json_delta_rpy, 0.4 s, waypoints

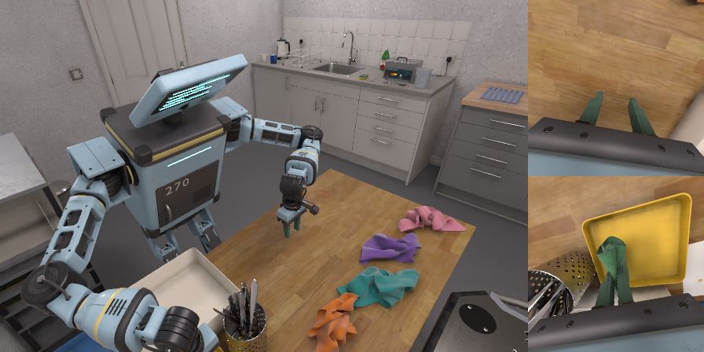R 559 -300 885, -1 14 -99, 0 -99 -14, 8. L 422 199 896, 0 0 -100, 0 -100 0, 45. Base. Camera 921 -415 1651, -60 59 -54, 72 70 -4

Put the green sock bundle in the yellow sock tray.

{"right": {"position": {"x": 3.5, "y": -3.6, "z": -45.0}, "rotation": {"roll": -0.5, "pitch": -0.4, "yaw": 0.1}, "grip": 0.05}, "left": {"position": {"x": 0.1, "y": 0.3, "z": 0.0}, "rotation": {"roll": 0.1, "pitch": 0.0, "yaw": 0.3}}, "base": {"forward": 0.1, "left": -0.1, "turn_left": 0.0}}
